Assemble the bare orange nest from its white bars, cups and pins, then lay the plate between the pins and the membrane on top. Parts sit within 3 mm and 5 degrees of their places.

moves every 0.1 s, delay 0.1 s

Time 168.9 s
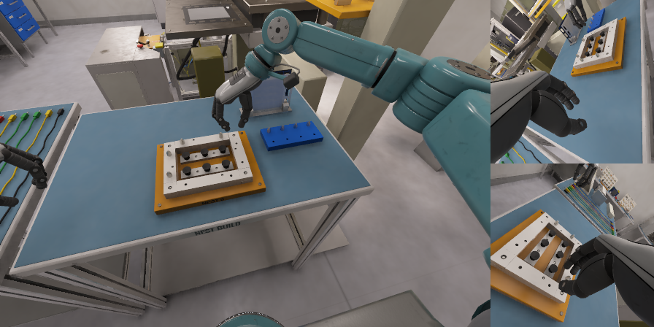C550 R497578352500600501401500486021t515529625i524565625m507565626e576538314 L402572296502600503448504414029t515475624i523431625m506431626e368530206 E486550

R550522537500504501500e508509497
R538525529500503500500
R524524519500503500500
R511515509
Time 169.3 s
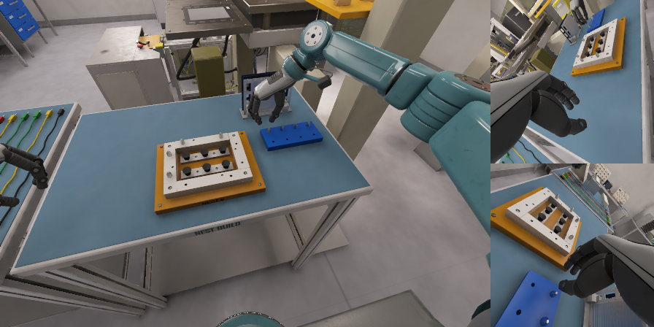C550 R518589368498600500400498492021t515529625i524565625m507565626e579543313 L402572296502600503448504414029t515475624i523431625m506431626e368530206 E486550

hold
R499500500500500499500
R499500500
hold
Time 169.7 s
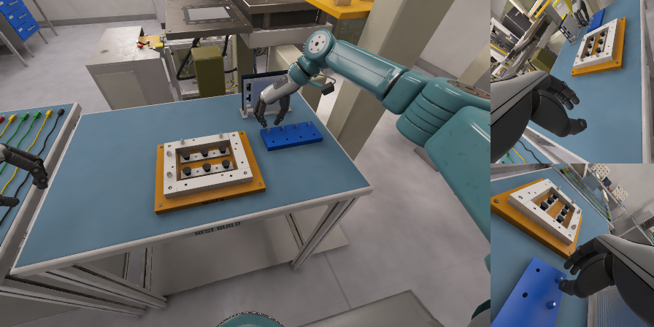C550 R520591370498600500400498493021t515529625i524565625m507565626e578544313 L402572296502600503448504414029t515475624i523431625m506431626e368530206 E486550

R500501500
R500508499
R499516499
R500517499
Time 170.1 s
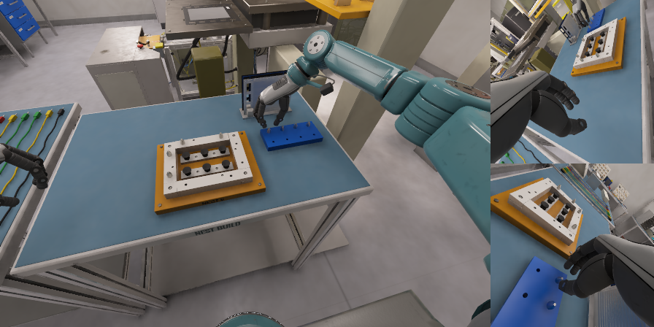C550 R520593370498600500400498493021t515529625i524565625m507565626e579544313 L402572296502600503448504414029t515475624i523431625m506431626e368530206 E486550

R500513499
R500507500
R500503500
hold
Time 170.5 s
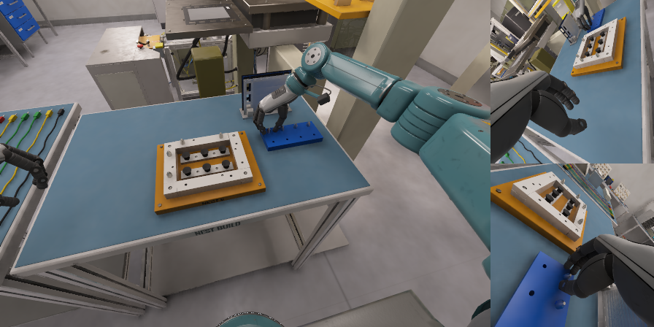C550 R520598369498600500400498493021t515529625i524565625m507565626e578547313 L402572296502600503448504414029t515475624i523431625m506431626e368530206 E486550

hold
Rt500506500i500496500m500494500
hold
Rt500506499i500495500m500494499
Rt500506499i500495500m500494499
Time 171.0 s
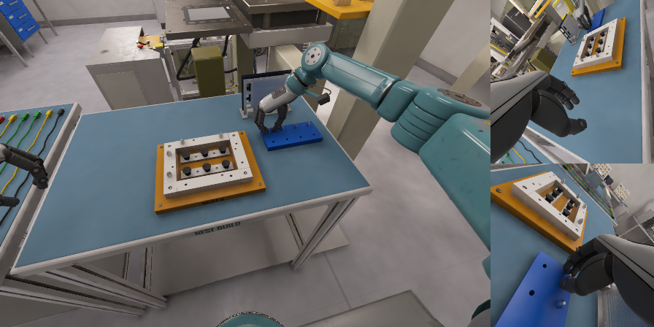C550 R520598369499600500400499493012t515533625i524561625m507559625e578547313 L402572296502600503448504414029t515475624i523431625m506431626e368530206 E486550

Rt500505500i500495500m500495500
Ri500495500m500495500
Rt500499500i500495500m500501500
Ri500495500
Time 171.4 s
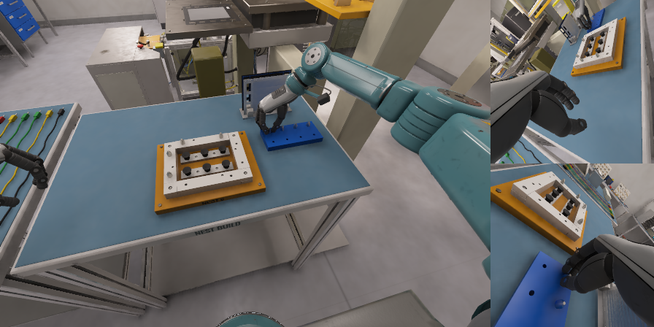C550 R520598369498600500400498493006t515535625i524555625m507556626e578547313 L402572296502600503448504414029t515475624i523431625m506431626e368530206 E486550

Rt500505499i499499500m500497499
Rt500509498i499499499m499494498
Rt500511497m499494498
R500501500i499498498
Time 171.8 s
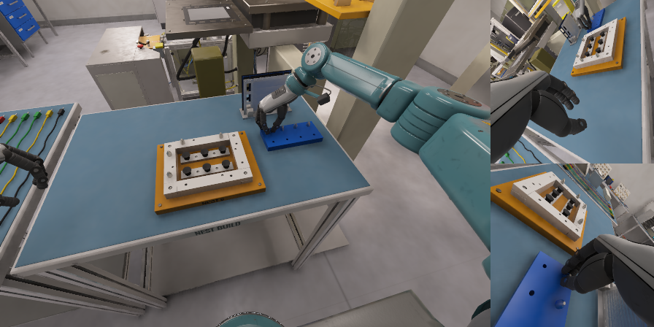C550 R520598369498600500400498493004t515537625i524554625m506556626e578547313 L402572296502600503448504414029t515475624i523431625m506431626e368530206 E486550

R500500500i499497499
R500497500t500508498i499497499m500494498
R500493500t500505498i500498499m500495498
R500489500
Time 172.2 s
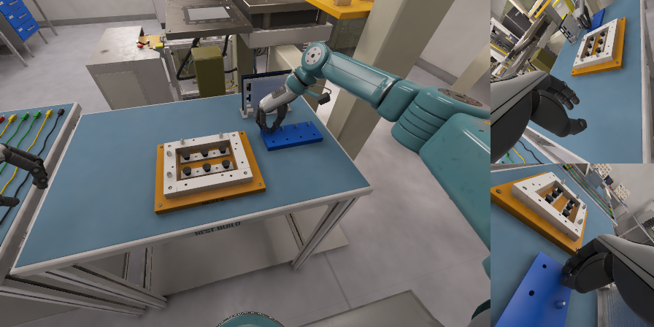C550 R520597369498600500400498493003t516537625i524554625m506556626e578547313 L402572296502600503448504414029t515475624i523431625m506431626e368530206 E486550

R500486500
R500487500
R500493500
hold
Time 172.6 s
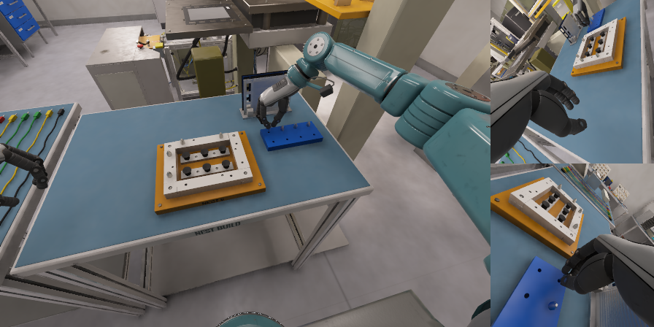C550 R520592369498600500400498493003t516537624i524554625m506556626e579545313 L402572296502600503448504414029t515475624i523431625m506431626e368530206 E486550

R500500500
hold
R497496497
R491490492501500501500t499506499i499499500
R480485484502500502500e510493499
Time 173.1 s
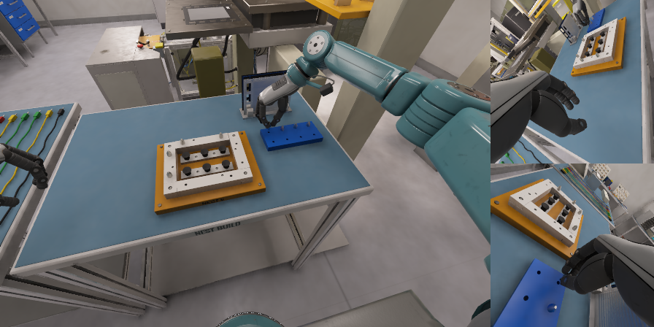C550 R518590368498600501400498493004t516536624i524554625m506556626e580544313 L402572296502600503448504414029t515475624i523431625m506431626e368530206 E486550

R466483474502500502500
R458484468502500502500
R456488466502500503500t499507498i500498499
R464496472502500503500t499508498m500495498
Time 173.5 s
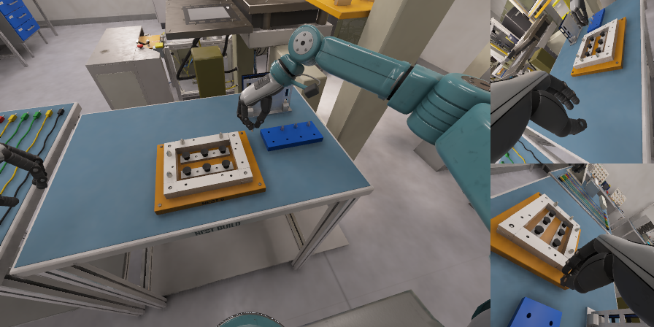C550 R502584355495600504400495493003t515537625i524554625m506556626e582542312 L402572296502600503448504414029t515475624i523431625m506431626e368530206 E486550

R477508481
R488512489500499502500t499508497m500494497
hold
R499501500
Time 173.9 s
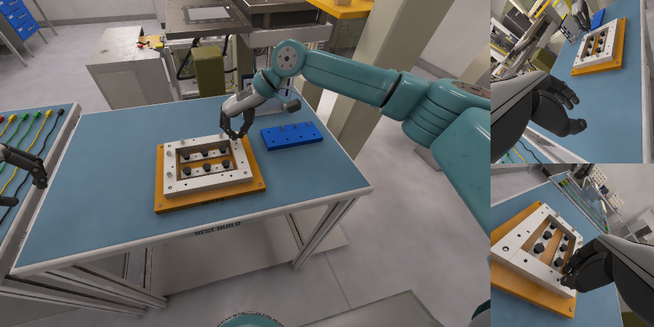C550 R495587350493600505401493492003t515537625i524554625m507556626e581544312 L402572296502600503448504414029t515475624i523431625m506431626e368530206 E486550

hold
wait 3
R501500501
hold
hold
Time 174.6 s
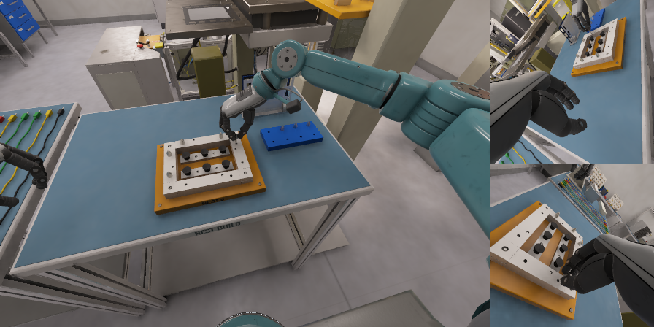C550 R495587350492600505401493492003t515537624i524554625m507556626e581544312 L402572296502600503448504414029t515475624i523431625m506431626e368530206 E486550

hold
R500501499500500498500e499495501
R500502498
R499501498500500499500
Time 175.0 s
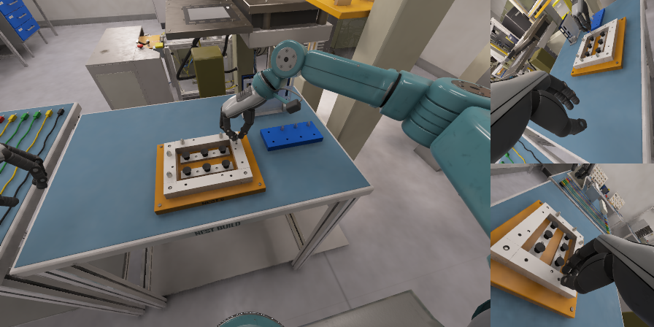C550 R495587350494600505400494492003t515537624i524554625m507556626e581543313 L402572296502600503448504414029t515475624i523431625m506431626e368530206 E486550

R500501499
hold
hold
R500502500
R500504500
